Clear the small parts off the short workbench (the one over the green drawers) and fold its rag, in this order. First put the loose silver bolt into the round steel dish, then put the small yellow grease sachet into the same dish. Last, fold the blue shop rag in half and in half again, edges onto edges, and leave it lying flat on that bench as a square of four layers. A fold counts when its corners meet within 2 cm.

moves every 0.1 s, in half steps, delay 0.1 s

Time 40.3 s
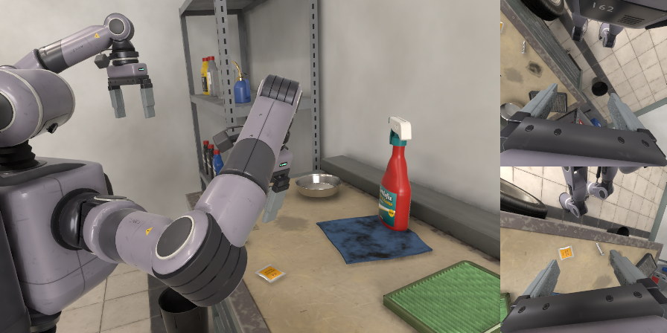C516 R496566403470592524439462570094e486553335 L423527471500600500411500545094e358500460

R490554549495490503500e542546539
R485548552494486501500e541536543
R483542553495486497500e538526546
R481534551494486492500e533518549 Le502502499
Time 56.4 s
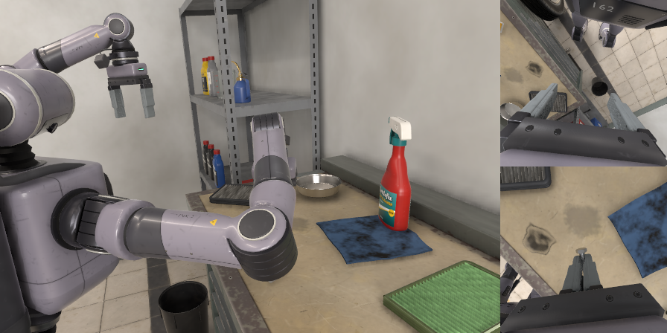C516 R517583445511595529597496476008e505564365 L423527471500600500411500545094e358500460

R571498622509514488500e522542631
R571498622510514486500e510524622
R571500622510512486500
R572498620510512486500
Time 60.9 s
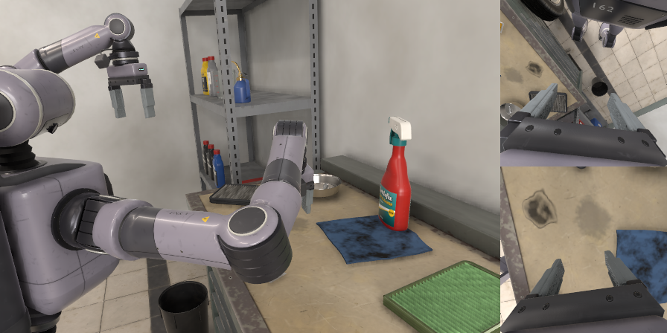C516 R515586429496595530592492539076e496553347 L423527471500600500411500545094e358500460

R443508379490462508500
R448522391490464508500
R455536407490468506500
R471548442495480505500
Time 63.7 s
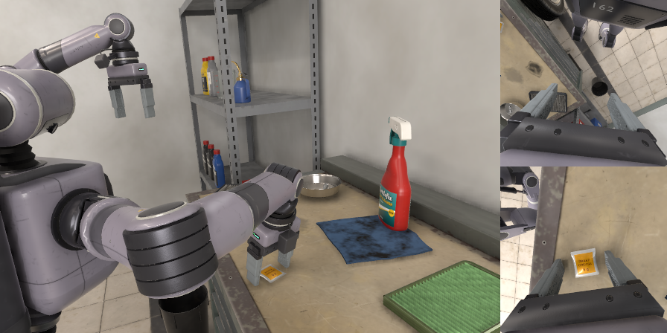C516 R503603404484597520577500564076e478544330 L423527471500600500411500545094e358500460

hold
R500502500
hold
hold
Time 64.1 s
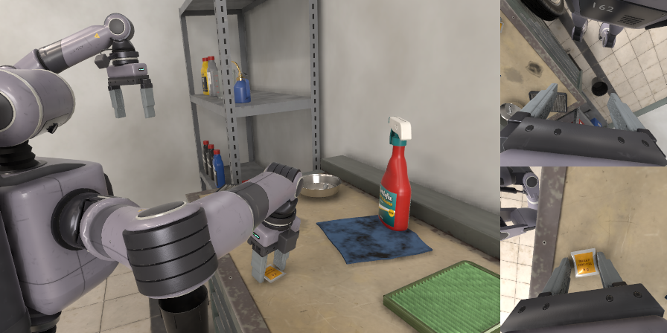C516 R503603404484597520577500564044e478544330 L423527471500600500411500545094e358500460

hold
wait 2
R500472500
R501440502
R505412514500504500500
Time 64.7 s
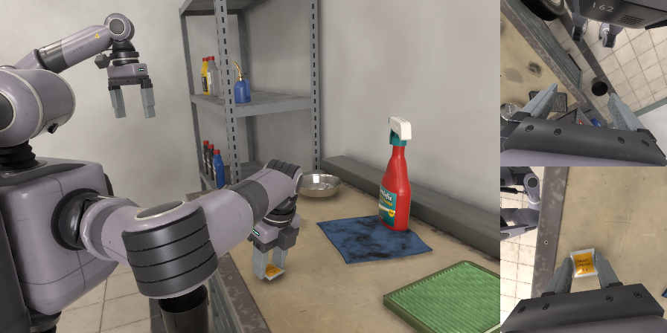C516 R503597404484597520577500564044e477544330 L423527471500600500411500545094e358500460

R509406531502510500500
R522430563505528503500
R533462594507548506500
R542488617508560508500
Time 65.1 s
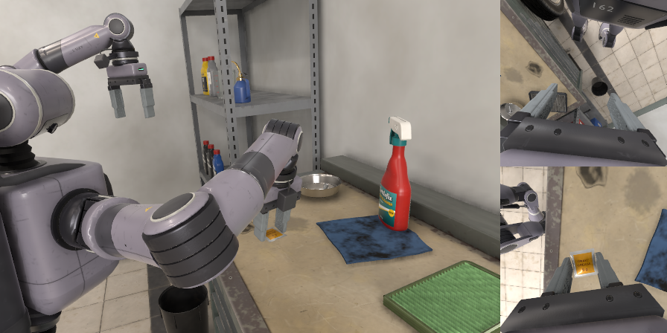C516 R507582416486596525588500548044e486544337 L423527471500600500411500545094e358500460

R546498626511562507500
R546500626513562505500
R544500624511560505500
R546500624511562505500e559618638
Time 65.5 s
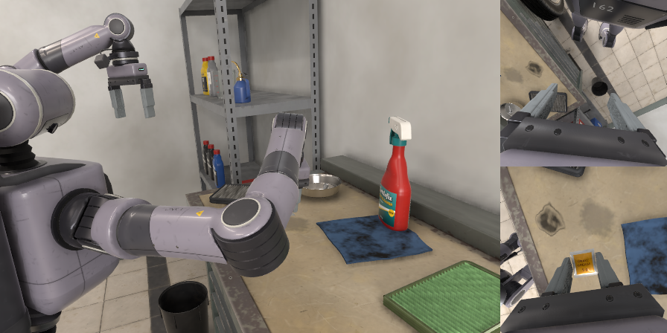C516 R515582438493593535599503512044e498553351 L423527471500600500411500545094e358500460

R547502627511562505500e537592645
R547496627511562505500e520552639
R547498629509562504500
R547498627509562504500
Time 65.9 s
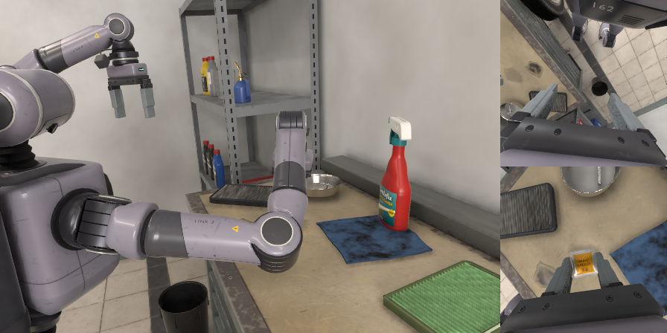C516 R526581467506591542593510464044e507574387 L423527471500600500411500545094e358500460

R548498625510562502500
R548498625512562503500
R548498623512562503500
R545498612510558502500
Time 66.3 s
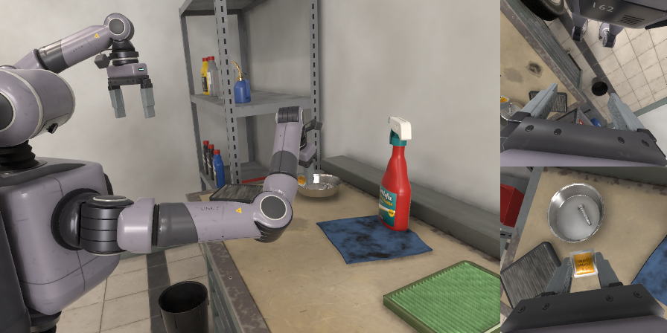C516 R536581492520588542568518429044e503572412 L423527471500600500411500545094e358500460

R542496605508554502500
R536498589508546500500
R528504571506536499500
R520506544504524499500
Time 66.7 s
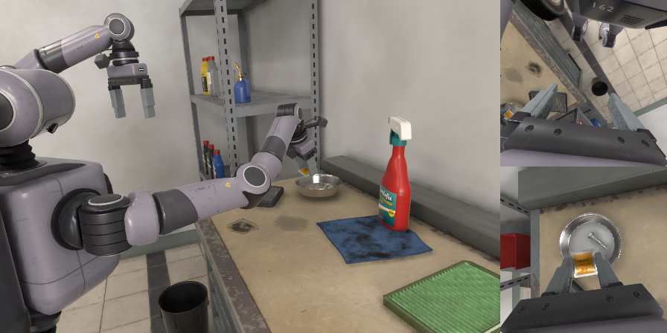C516 R543582511530588538540524412044e493562432 L423527471500600500411500545094e358500460

hold
R505498505
hold
hold
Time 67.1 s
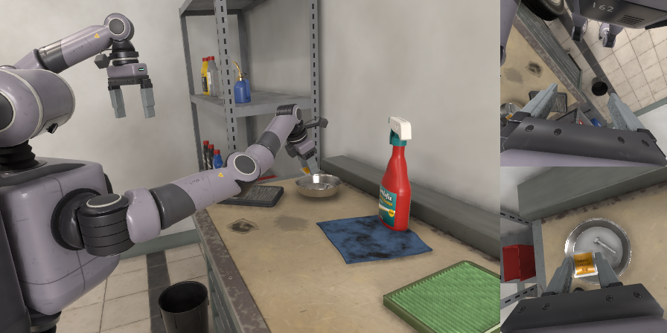C516 R544582514533587537536525410044e490559436 L423527471500600500411500545094e358500460

hold
R500520498
R502540499
R504556499
R502554500
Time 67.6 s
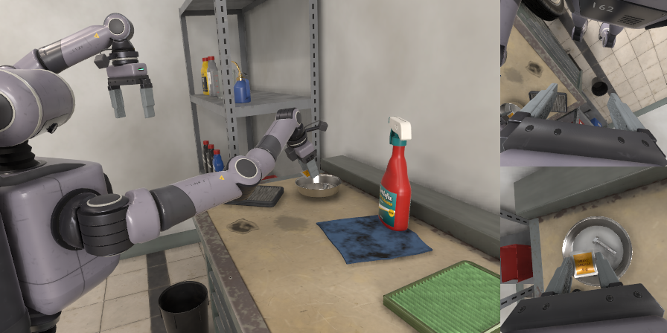C516 R544588513533587537536524410044e491564434 L423527471500600500411500545094e358500460

R500544500
R500528500500500500510
R500514500
hold
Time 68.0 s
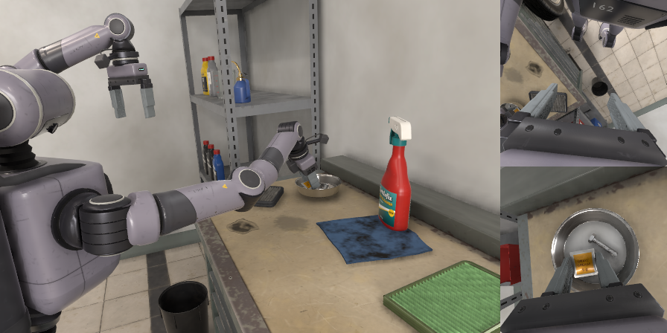C516 R544596514533587537536524410044e492568433 L423527471500600500411500545094e358500460

R500502500
hold
hold
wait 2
R500470500
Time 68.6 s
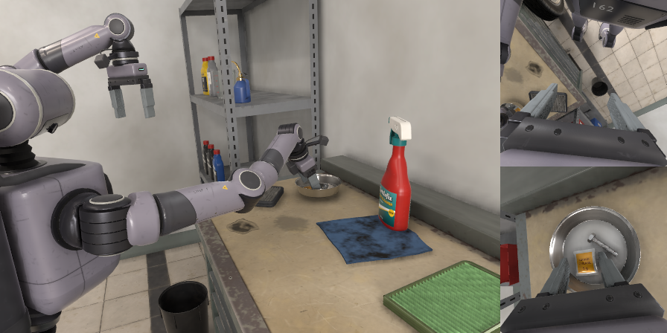C516 R544596514533587537536524410054e492568433 L423527471500600500411500545094e358500460

R501438494
R509414469499500494500
R519414437499502487500
R532434403498504481500e552518420
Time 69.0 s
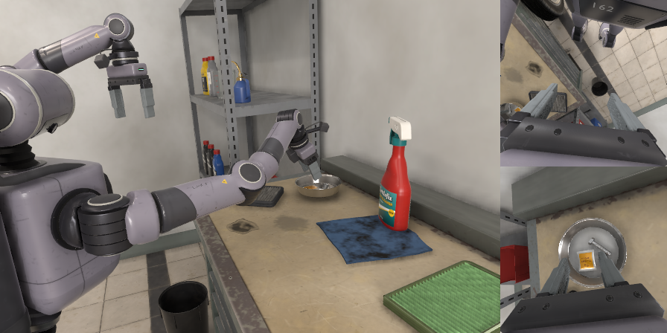C516 R546581507537585537537523410054e495563429 L423527471500600500411500545094e358500460

R537456381497504479500e553534402
R540468370495502476500
R540468370495502476500
R538468369495502476500
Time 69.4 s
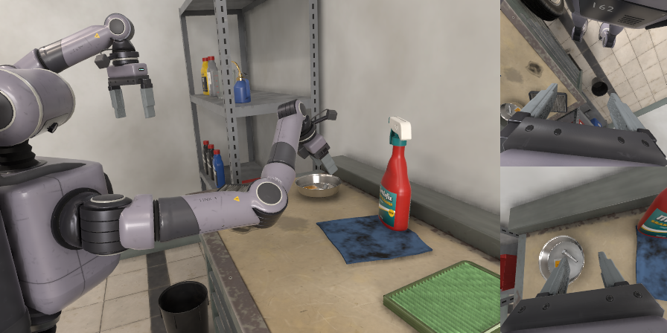C516 R553574485550580534538515409054e503568413 L423527471500600500411500545094e358500460

R537468371495504476500
R540468370495504476500
R541466372496502474500
R550466389498502473500
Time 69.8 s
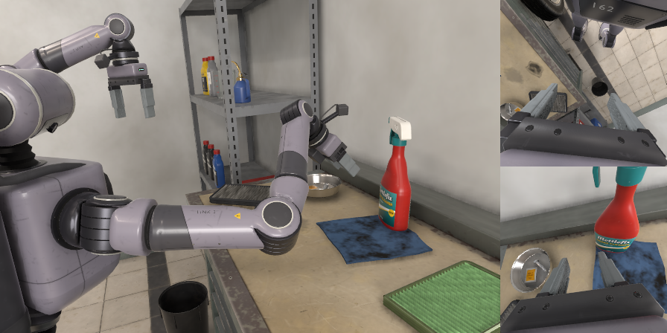C516 R562566455566569530538505408054e508568381 L423527471500600500411500545094e358500460

R558464413501502471500
R562470455504502474500
R558476491506502477500
R535488507504500484500
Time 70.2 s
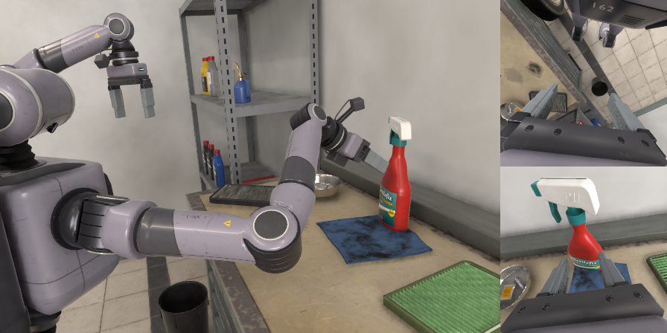C516 R573560444577556531537501407054e506565370 L423527471500600500411500545094e358500460

R513496505
hold
hold
hold
hold
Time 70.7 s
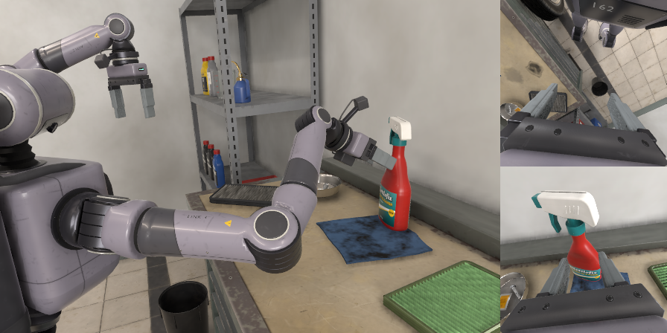C516 R576559444579552531537500407054e506566370 L423527471500600500411500545094e358500460

R515498508505500489500
R531494516510500476500
R540494520511500470500
R538494520511500472500
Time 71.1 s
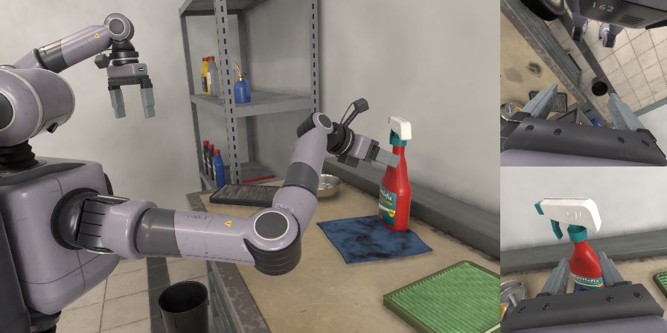C516 R581558447586539534537500407054e506567369 L423527471500600500411500545094e358500460

R537496519506500483500
R536498515
R534500514
R528500511
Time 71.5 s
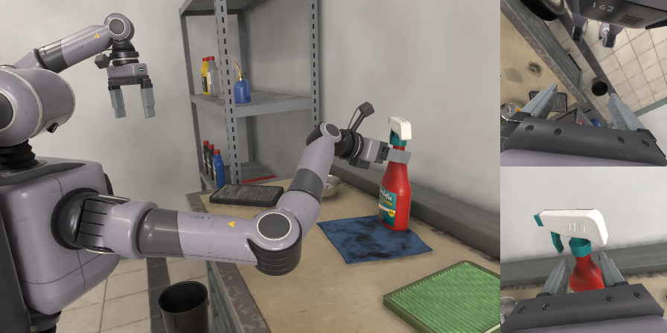C516 R589558450588532534536500407054e507569374 L423527471500600500411500545094e358500460

R517500508
hold
hold
R500500500500500498460
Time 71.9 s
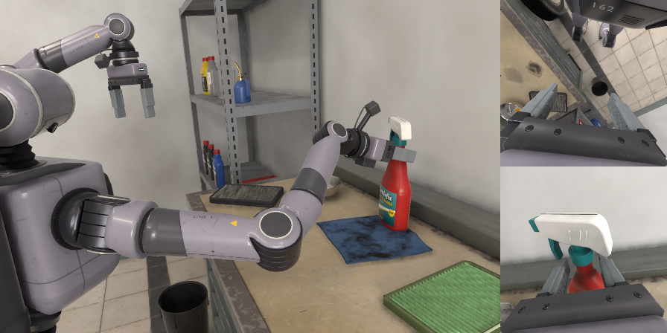C516 R591558452588532535536500407054e507570377 L423527471500600500411500545094e358500460

R500500500500500500460
R500500500500500500460
hold
R500500500500500500460
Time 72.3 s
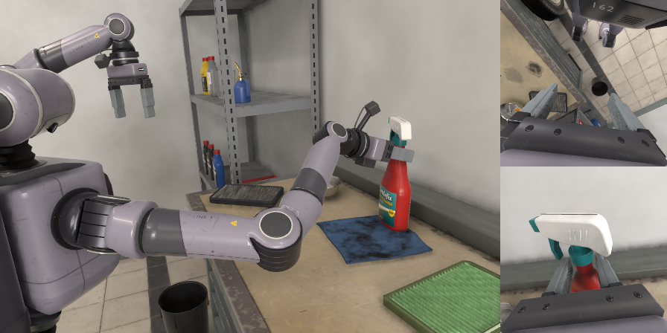C516 R591557451588531535536500407035e507570377 L423527471500600500411500545094e358500460

R500500500500500500490
R500500500500500500490
R500500500500500500490
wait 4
R498484508500498500500
R493470519500496500500
R483468543500492498500
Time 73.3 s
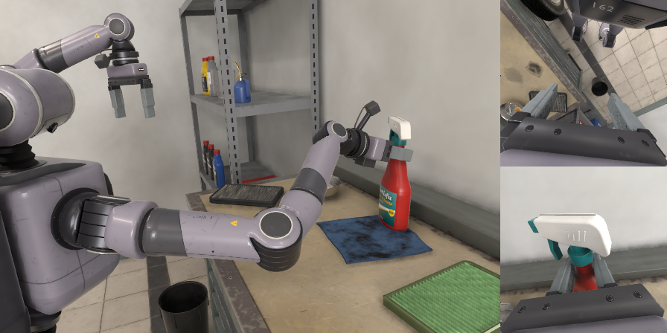C516 R591557452588532535537500407035e507570378 L423527471500600500411500545094e358500460

R474478564502488499490
R470488573502488499490
R470492575500488498490
R470494573500486498500
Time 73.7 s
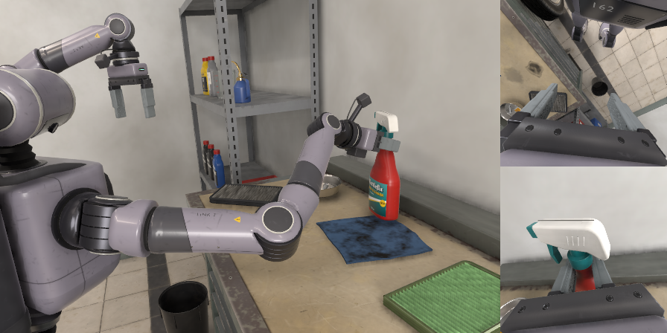C516 R587554464585532541544500410031e508571386 L424527471500600500411500545094e358500460

R470494573500486500500
R470496573500486500500
R472498565500488498500
R479504546500492498500
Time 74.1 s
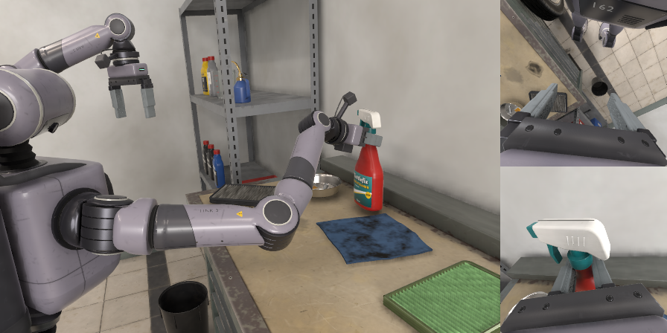C516 R580554481580532550553500415031e507571398 L424527472500600500411500545094e358500460

R489510522500496500500
R494514507
R496516501
R498508500
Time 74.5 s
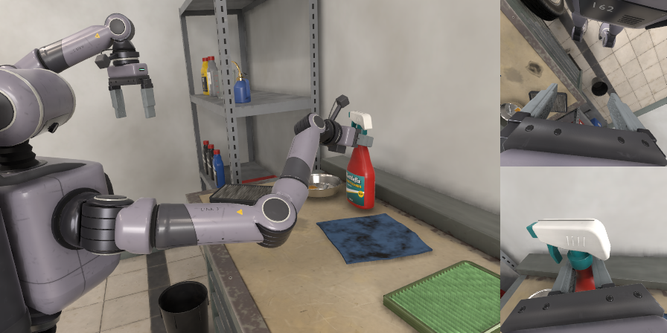C516 R578556486579532552555500417031e506572400 L424527471500600500411500545094e358500460

R500508500500500500523
hold
hold
hold
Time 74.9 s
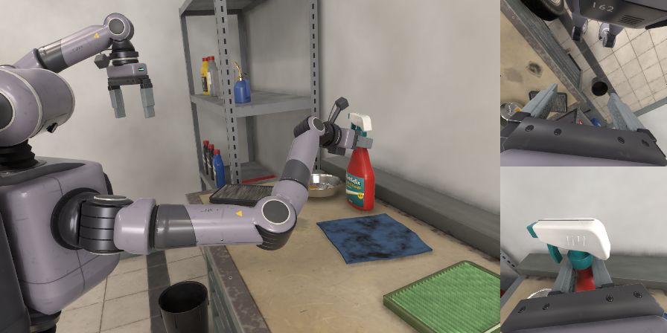C516 R578557486579531553555500417045e506573399 L423527471500600500411500545094e358500460

hold
hold
hold
hold
